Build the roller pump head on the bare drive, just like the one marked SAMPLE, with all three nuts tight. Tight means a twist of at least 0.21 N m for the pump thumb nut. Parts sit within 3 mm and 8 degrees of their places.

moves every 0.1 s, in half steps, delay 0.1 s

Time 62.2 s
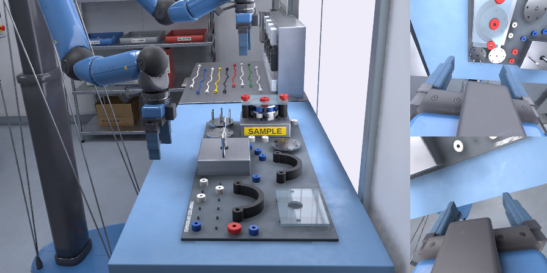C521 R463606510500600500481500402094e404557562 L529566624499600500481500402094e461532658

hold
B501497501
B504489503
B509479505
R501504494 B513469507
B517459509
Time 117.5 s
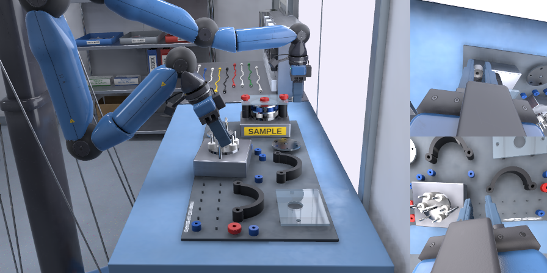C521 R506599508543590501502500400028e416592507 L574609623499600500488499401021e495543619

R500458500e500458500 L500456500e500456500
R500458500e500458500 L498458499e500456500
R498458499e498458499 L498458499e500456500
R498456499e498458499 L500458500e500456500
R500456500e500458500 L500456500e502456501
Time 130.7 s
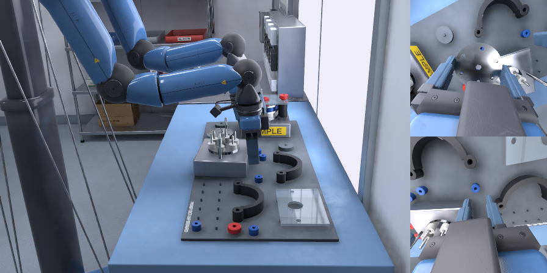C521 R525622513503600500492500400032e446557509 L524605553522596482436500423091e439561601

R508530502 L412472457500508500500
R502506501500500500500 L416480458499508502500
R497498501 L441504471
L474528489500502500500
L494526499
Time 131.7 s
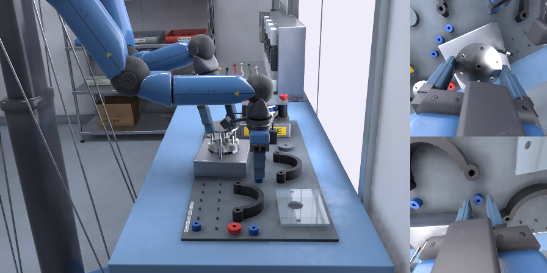C521 R527628514500600500491500400032e449555510 L505605544521596480431500427091e430563603

R498498499
R496498498
hold
hold
R499500502
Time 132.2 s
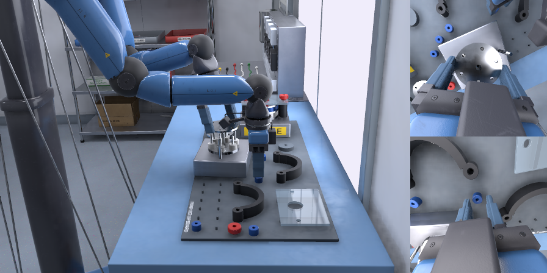C521 R527628513500600500491500400032e448556509 L505605544521596480431500427091e430563603

hold
R499504502 L500502500
R499514502 L499510502498502499500
R501522503 L499518502
R501524503 L500524500
R499520502 L500526500
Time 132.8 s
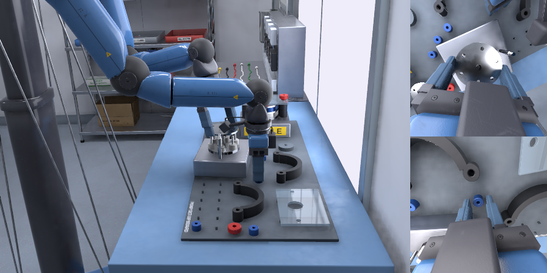C521 R527632514500600500491500400032e449555510 L505609544521596480431500428091e429564603

L500528500
L500528500
L498524499
R498500499 L498516499
hold
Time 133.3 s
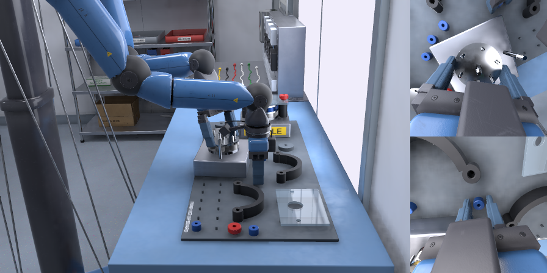C521 R526633514500600500491500400032e449555510 L505616544521596479431500428091e429564604

hold
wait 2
R503500499
hold
R503500499
hold
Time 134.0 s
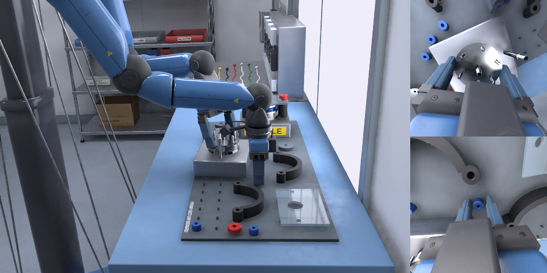C521 R527634514500600500491500400032e450555510 L505616544521596479431500428091e429564604

hold
L500498500
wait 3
R499498502500500500484 L500500500500500500514
hold
R500500500
hold
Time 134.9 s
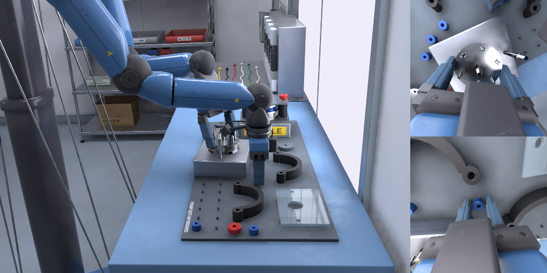C521 R527633514500600500491500400032e450555510 L505616544521596479431500428094e429564604

hold
hold
hold
R499496502500500500492 L500490500
R499494502 L500476500
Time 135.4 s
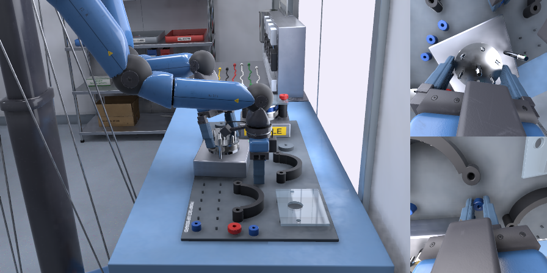C521 R527633514500600500491500400021e450555510 L505615544521596480431500428094e429564604

R499492502 L502456501503504499500
R498488499 L504436504504510500460
R498486499 L519438512510532498460
R500484500 L536456522519558498460
R498476504 L547476527523572498460
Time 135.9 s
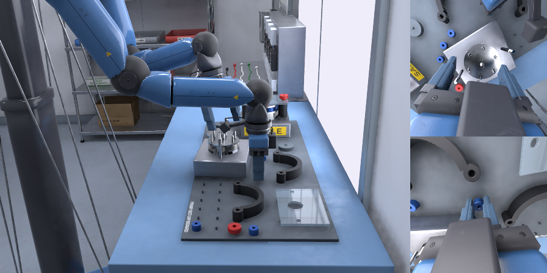C521 R527629514500600500491500400021e449555510 L510601547517597483412507454065e434562601

R496464507 L549488531523576498460
R493458510500498500500 L548492530522578500500
R490456515 L546492529520578501500
R484456523500498500500 L544494528517578502500
R477458533499496502500 L545496531517580502500
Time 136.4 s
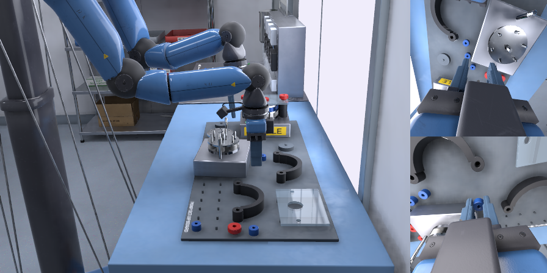C521 R525619518500600500492500400021e445557511 L523599555508599492402509520032e449557596

R472460540499494502500 L546504529516580503500
R471462541502494501500 L547516527513578506500
R467464544502494501500 L538544523511564505500
R468462547500494500500 L525574517507544504500
R466464546499494502500 L512592508504522502500
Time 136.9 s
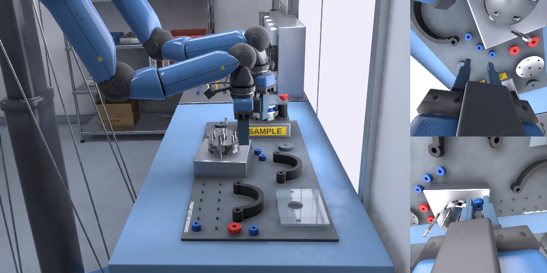C521 R516608529500600500498500400021e439560514 L534609562500600501433500574032e460550594

R470466543501494503500 L503596504500508500500
R477482533 L497582501
R486504520500498500500 L498560499
R493512510 L500534500
L500512500
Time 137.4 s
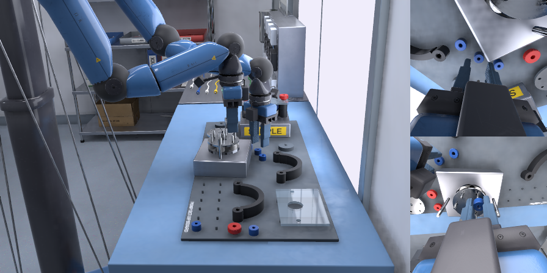C521 R511605537500600500501500400021e436560516 L534628562500600501436499577032e464547593

hold
L498500499
hold
hold
R500508500 L498510499
R500518500 L498520499
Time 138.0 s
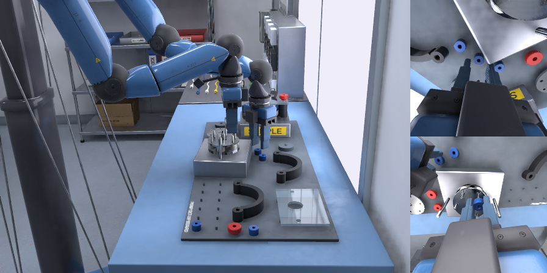C521 R511606537500600500501500400021e436560516 L534628562500600500436500577032e464547593

R500524500 L499524497
R500526500 L501522498
R498526499 L500514500
R498522499
R498512499 L500498500
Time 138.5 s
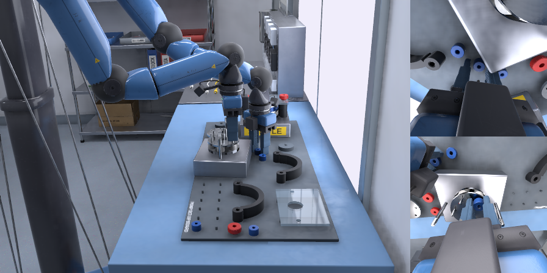C521 R511612537500600500501500400021e435561515 L534634562500600501436500577032e466546592

hold
hold
hold
R499500502500500500515 L500500500500498500483
R499500502500500500507
hold
